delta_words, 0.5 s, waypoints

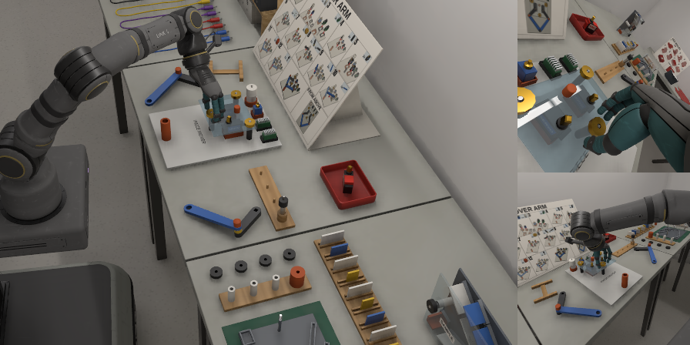R -70 1069 1269, 0 100 -1, 49 0 -87, 37, tips 12 14 105, 18 63 106, 3 63 105. Camera 1134, 3 71 71, 100 -4 0

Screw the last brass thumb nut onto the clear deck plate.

R up 12 ccw 7 close 1t500501500i500501500m500501500
